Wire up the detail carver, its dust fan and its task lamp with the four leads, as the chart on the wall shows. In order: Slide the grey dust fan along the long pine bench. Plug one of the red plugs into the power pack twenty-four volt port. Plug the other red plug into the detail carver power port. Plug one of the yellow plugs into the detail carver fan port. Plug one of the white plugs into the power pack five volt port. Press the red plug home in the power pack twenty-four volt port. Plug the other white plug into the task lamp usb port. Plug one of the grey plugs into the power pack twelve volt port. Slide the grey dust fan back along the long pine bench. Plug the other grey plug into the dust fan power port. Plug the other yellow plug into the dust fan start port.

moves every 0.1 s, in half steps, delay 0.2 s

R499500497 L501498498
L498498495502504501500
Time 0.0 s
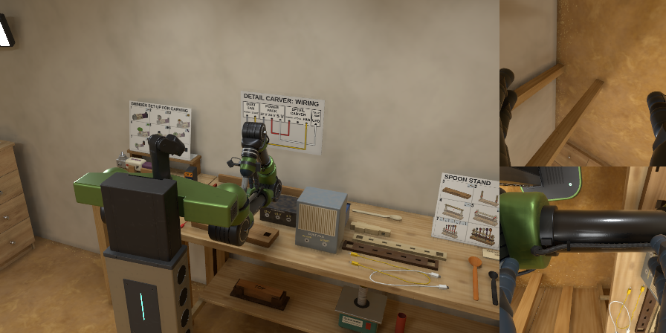C524 R505698628500600500530500596126t500425646i512574647m488574647e525720679 L375845756498588548470545416126t500575645i512426647m488426647e382801659

L493496491504510502500
L488494482506522501500
L486492472508532501500
L485490465507540503500
L484490461508542506500
L485490459508544508500
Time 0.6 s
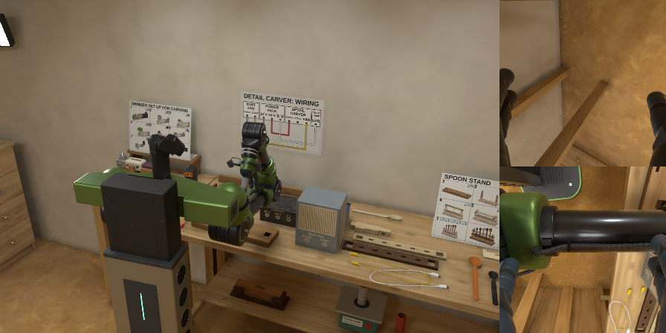C524 R505698628500600500530500596126t500425646i512574647m488574647e524720679 L374844753503586550459547422126t500575645i512426647m488426647e381803653

L484488456508544508500
L484486452507544509500
L484484452506544511500
L483484449505542513500
L482482446504542515500
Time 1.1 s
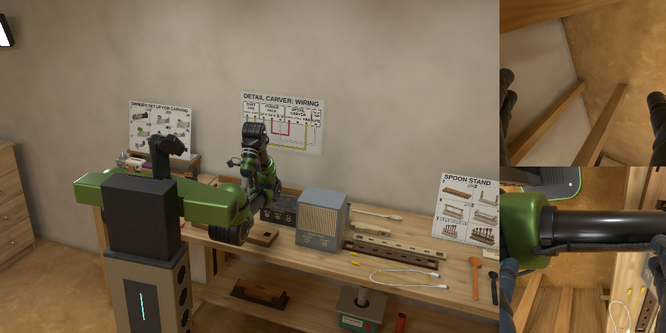C524 R505698628500600500530500596126t500425646i512574647m488574647e524720679 L371842745515584552435548441126t500575645i512426647m488426647e381806641

L482482442504542517500
L481484439503542519500
L481484439500540520500
L479482438500540520500
L477480438499540522500
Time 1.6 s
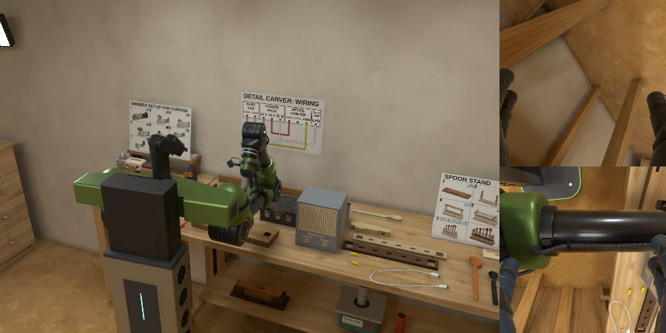C524 R505698628500600500530500596126t500425646i512574647m488574647e524720679 L367839734521585549416541464126t500575645i512426647m488426647e382807629

L476478435499540523500
L476476435496538524500
L474474434495536526500
L474472434495536526500
L470470433494536528500
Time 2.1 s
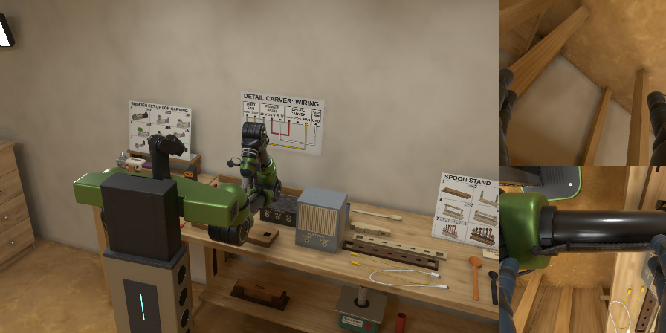C524 R505698628500600500530500596126t500425646i512574647m488574647e524720679 L362835722520589542404527489126t500575645i512426647m488426647e383807618

L469470432493534527500
L469468432492534529500
L471470437491530526500
L476472446492524523500
L484480462495516517500
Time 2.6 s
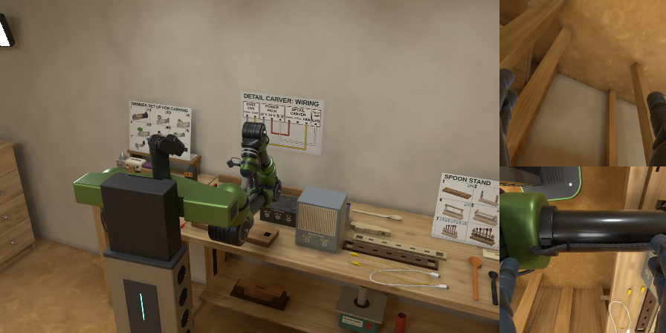C524 R505698628500600500530500596126t500425646i512574647m488574647e524720679 L356829708512593534401508512126t500575645i512426647m488426647e387805607

L490490478
hold
hold
L499498497
hold
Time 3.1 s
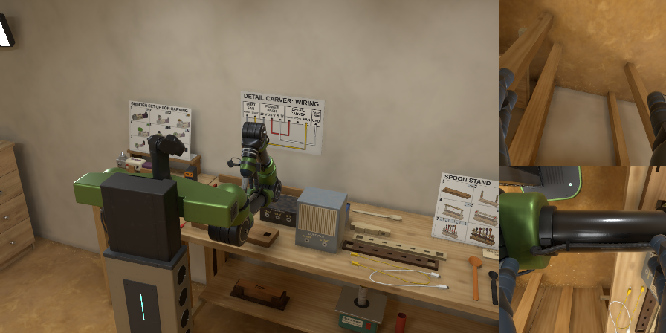C524 R505698628500600500530500596126t500425646i512574647m488574647e524720679 L353826703506595530402499521126t500575645i512426647m488426647e388804604

R499498497
R499494497 L501494498
R501486498e500488500 L501486498e499488502
R501476498e501478498 L500476500e499476502
R499466497e501468498 L498466499e500462500
R499456497e500458500 L498456499e500454500
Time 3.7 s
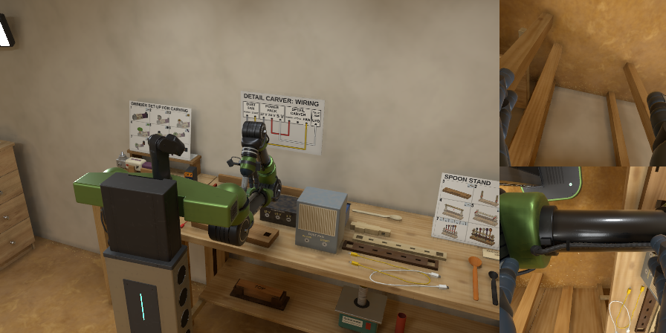C524 R505696628500600500530500596126t500425646i512574647m488574647e525718679 L353824702506595530402499521126t500575645i512426647m488426647e388803604

R499446497e500448500 L499446497e499448502
R499436497e500438500 L499436497e498446504
R499432497e500434500 L501432498e498446506
R499434497e500436500 L500434500e498446506
R499440497e500442500 L500440500e498446504
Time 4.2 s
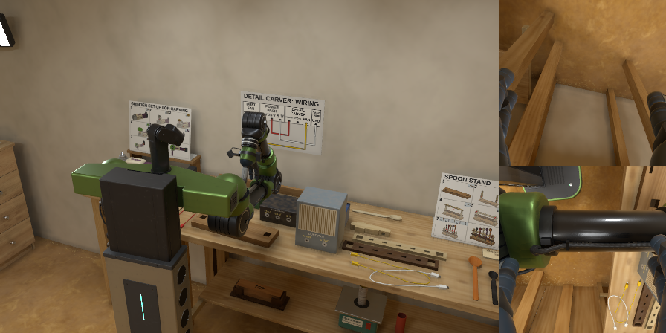C524 R505685628499600500530500596126t500425646i512574647m488574647e525708679 L353813702506595530402499521126t500575645i512426647m488426647e388793604

R499442497e500444500 L498442499e499446502
R499446497e500448500 L499446497e500444500
R499444497e500448500 L499444497e500444500
R499444497e500446500 L499444497e499444502
R499444497e500446500 L501444498e499444502
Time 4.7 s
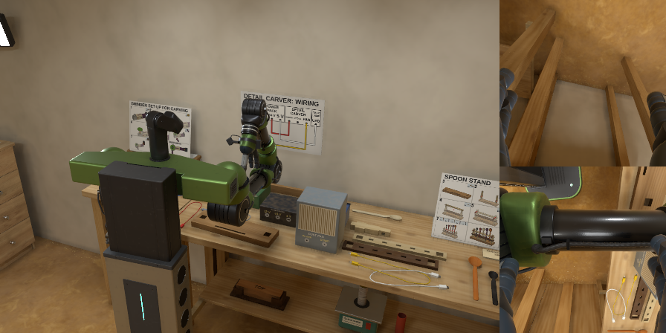C524 R505674628499600500530500596126t500425646i512574647m488574647e525696679 L353801702506595530402499521126t500575645i512426647m488426647e388782604

R499446497e500448500 L501446498e499444502
R499444497e500446500 L500444500e499444502
R499444497e500446500 L498444499e499444502
R499442497e500444500 L498440499e499444502
R499444497e500446500 L499442497e499444502
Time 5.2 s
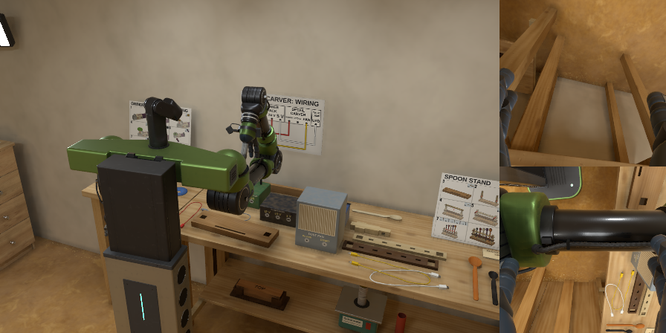C524 R505662628499600500530500596126t500425646i512574647m488574647e525685679 L353790703506595530402499521126t500575645i512426647m488426647e388771604

R499444497e500448500 L499444497e500444500
R499444497e500446500 L499444497e499444502
R499444497e500448500 L501446498e500444500
R499444497e500446500 L501444498e499444502
R499444497e500446500 L501444498e499444502
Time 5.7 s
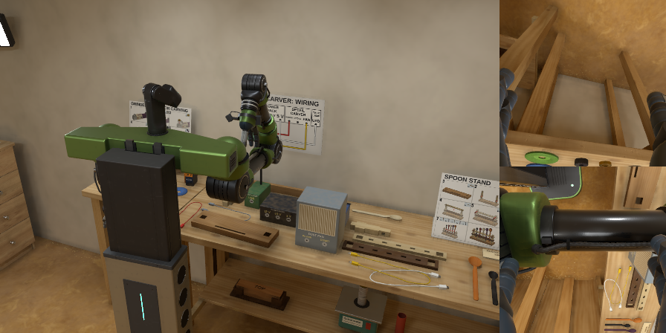C524 R505651628499600500530500596126t500425646i512574647m488574647e525673679 L353779702506595530402499521126t500575645i512426647m488426647e388759604

R499444497e500446500 L499442497e499444502
R499444497e500446500 L499444497e499444502
R499442497e500446500 L498442499e499444502
R499442497e500446500 L498444499e499444502
R499444497e500446500 L498444499e499444502
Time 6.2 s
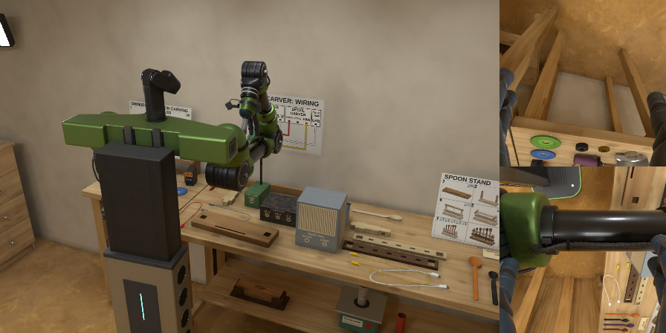C524 R505640628499600500530500596126t500425646i512574647m488574647e524662679 L353768702506595530402499521126t500575645i512426647m488426647e388748604

R499444497e500446500 L499444497e499444502
R500444496e500446500 L501444498e499444502
R500446496e500448500 L501444498e500444500
R500452496e501454498 L501450498e501444498
R499460497e501464498 L499460497e502446496
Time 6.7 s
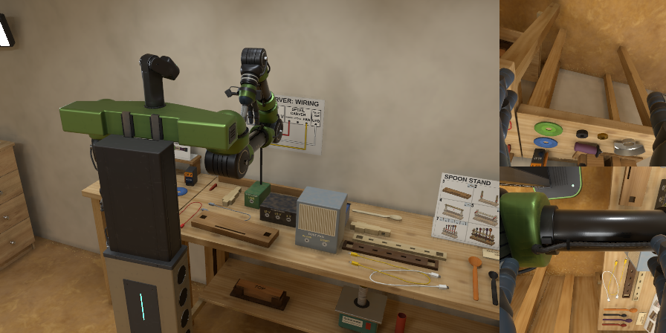C524 R505629628500600500530500596126t500425646i512574647m488574647e525651679 L353757703506595530402499521126t500575645i512426647m488426647e388737604

R499470497 L499470497e502460496
R499480497 Le500476500
L499490497
hold
hold
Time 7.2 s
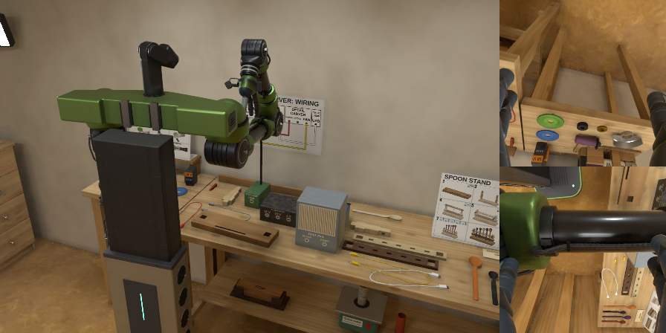C524 R505623628500600500530500596126t500425646i512574647m488574647e525645679 L353751703506595530402499521126t500575645i512426647m488426647e388729604

hold
R502490494493500501500
R508482491484502502500
R516470489472502503500
R524462491461504505500
R528456495454504506500
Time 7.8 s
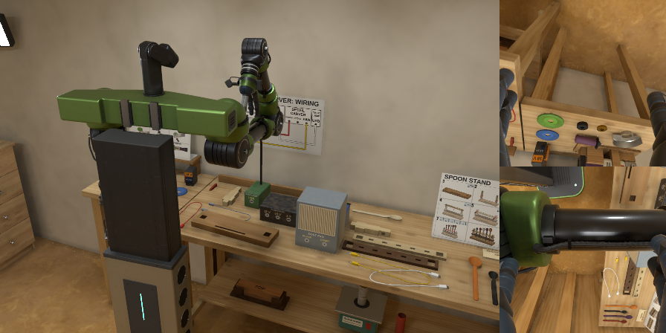C524 R505622627499600496530505595126t500425646i512574647m488574647e525646679 L353751702506595530402499521126t500575645i512426647m488426647e388729604

R533456499450504505500
R534454502450504505500
R538454503449504502500
R540454504449504502500
R543456506449502502500
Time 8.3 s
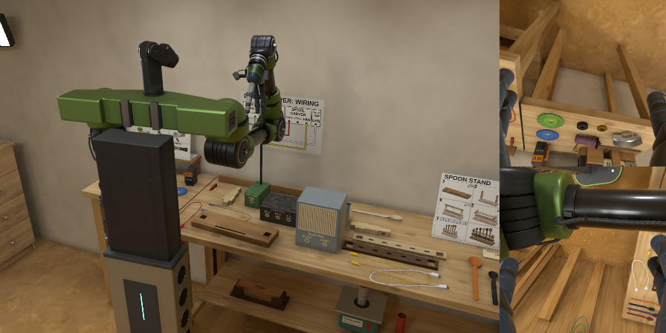C524 R511613627494593464532536588126t500425646i512574647m488574647e527653677 L353751703506595530402499521126t500575645i512426647m488426647e388729604

R544456508450502500500
R546456509450502500500
R546456509451500498500
R550456506449500497500
R550458504450498496500
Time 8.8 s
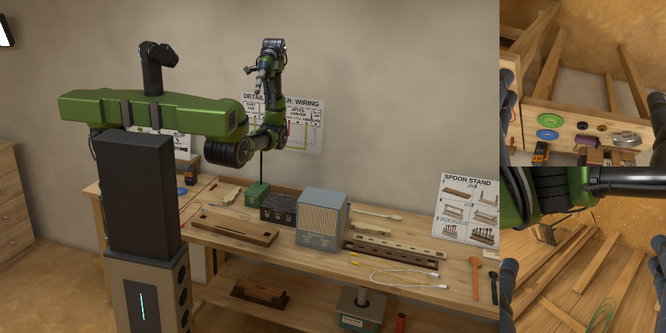C524 R520604628492575434533564569126t500425646i512574647m488574647e529660674 L353751702506595530402499521126t500575645i512426647m488426647e388729604

R552462501449498493500
R551466498450494489500
R552470496451494487500
R553470499451492487500
R554470502452490486500
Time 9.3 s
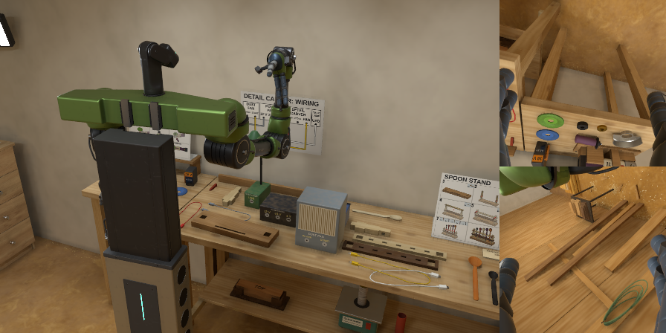C524 R531595629495548412535583543126t500425646i512574647m488574647e532669670 L353751702506595530402499521126t500575645i512426647m488426647e388729604

R554468506454488486500
R556468507454486486500
R558470512454484486500
R561470515454482486500
R563474521455480487500
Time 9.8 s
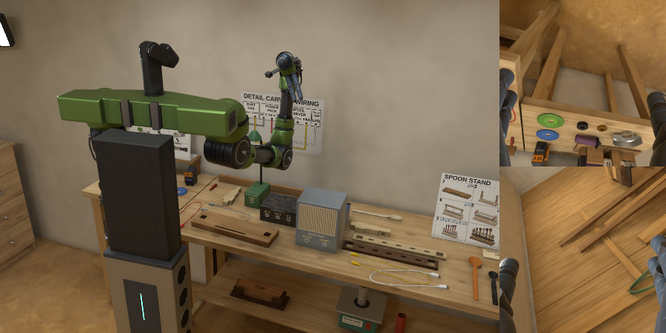C524 R542589629505517402541590517126t500425646i512574647m488574647e533679664 L353751702506595530402499521126t500575645i512426647m488426647e388729604

R565476526455478489500
R565480530456476490500
R564482532456474492500
R567486536457472492500
R569488541459470495500
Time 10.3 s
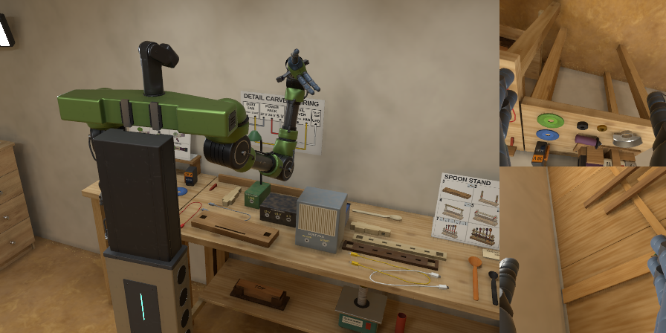C524 R555584634518488402546589497126t500425646i512574647m488574647e534686659 L353751702506595530402499521126t500575645i512426647m488426647e388729604

R570492544460468496500
R570496545460468498500
R568502549461466499500
R566508553462466501500
R566512555463464504500
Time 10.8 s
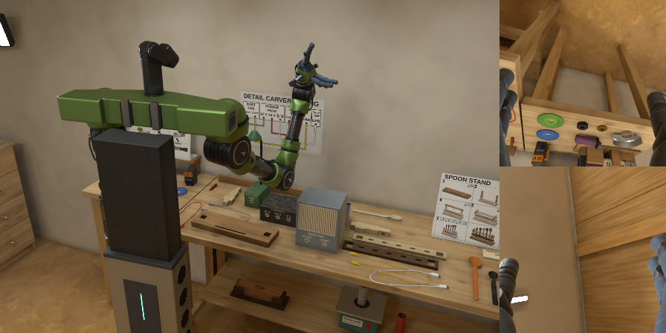C524 R571581644537458417552583481126t500425646i512574647m488574647e534695651 L353751702506595530402499521126t500575645i512426647m488426647e388729604

R565518556465464506500
R563524560464462508500
R564530563466462509500
R566536564467462512500
R567542562470462513500
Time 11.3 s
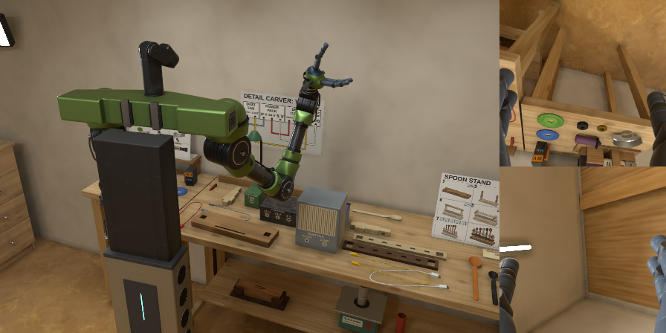C524 R585584656557441442555579474126t500425646i512574647m488574647e532703645 L353751702506595530402499521126t500575645i512426647m488426647e388729604

R564546563471460516500
R557548560473462517500
R540536544479472513500
hold
hold
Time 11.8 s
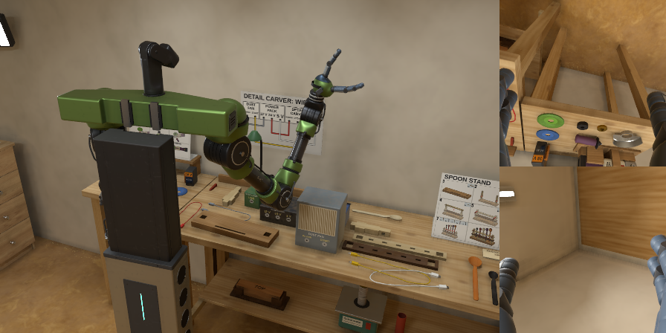C524 R597592668573439469555579472126t500425646i512574647m488574647e531707640 L353751702506595530402499521126t500575645i512426647m488426647e388729604

hold
hold
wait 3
R496496494
hold
hold
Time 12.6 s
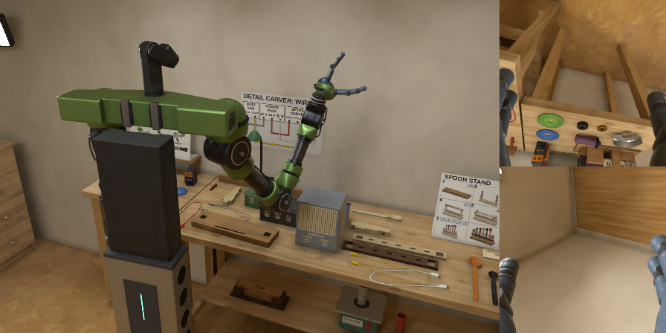C524 R600595671577440477554579472126t500425646i512574647m488574647e530708638 L353751702506595530402499521126t500575645i512426647m488426647e388729604

hold
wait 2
R496496498497500501500
R499494502495498502500
R501492507490496502500
R505488513485494504500
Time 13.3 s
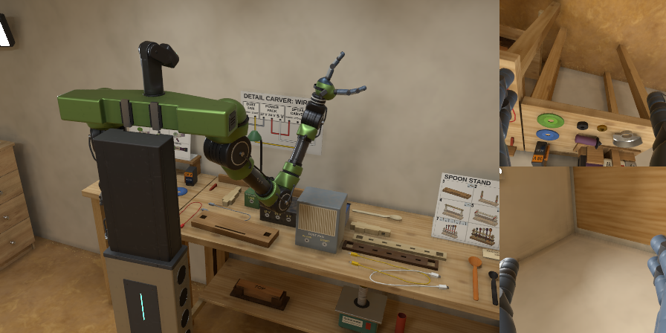C524 R600594671577440478554579471126t500425646i512574647m488574647e530709638 L353751702506595530402499521126t500575645i512426647m488426647e388729604

R507488518480494506500
R509488524474492509500
R510490528469490511500
R511492531464488513500
R510496533461486516500
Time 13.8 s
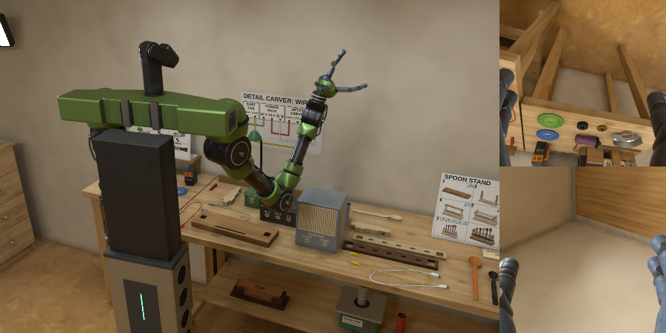C524 R602592676580441490551577462126t500425646i512574647m488574647e532708637 L353751702506595530402499521126t500575645i512426647m488426647e388729604

R510504533455486518500
R509512530452486521500
R507522529448488523500
R505534524448488525500
R504546517446490529500
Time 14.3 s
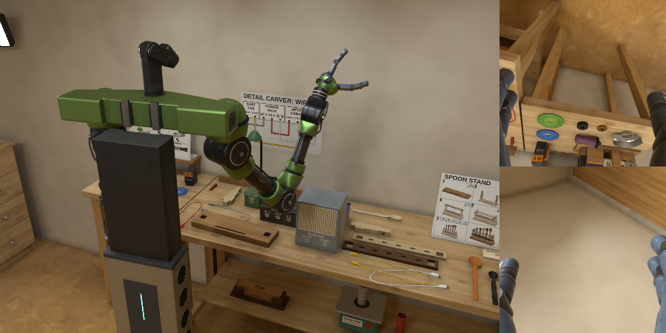C524 R605594683587453514546569444126t500425646i512574647m488574647e534707636 L353751702506595530402499521126t500575645i512426647m488426647e388729604

R501558507445490531500
R498568499444492533500
R498584490445492537500
R500616489446490549500
R508674492451488573500
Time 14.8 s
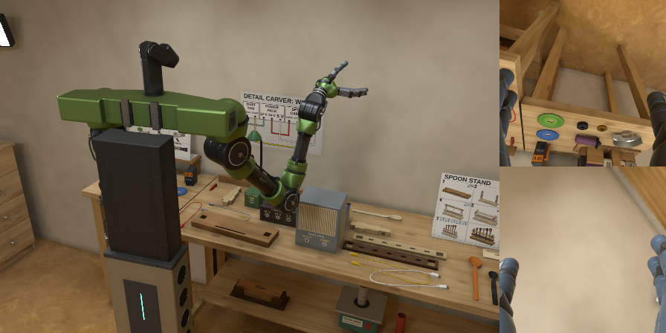C524 R606606686593481532537553424126t500425646i512574647m488574647e538706634 L353751702506595530402499521126t500575645i512426647m488426647e388729604

R510734498459486600500
R502768501471490618500
R485772495479496624500
R468752488485504620500
R452724479488510613500
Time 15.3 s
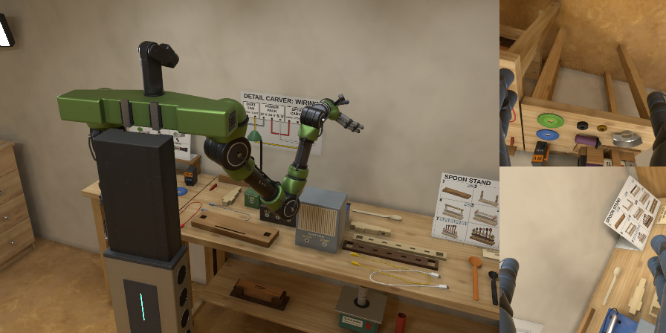C524 R607652686579548537512548413126t500425646i512574647m488574647e536711627 L353751702506595530402499521126t500575645i512426647m488426647e388729604

R444692474489516600500
R438662471490518589500
R440632472490518574500
R446604474491516561500
R455576478492514549500
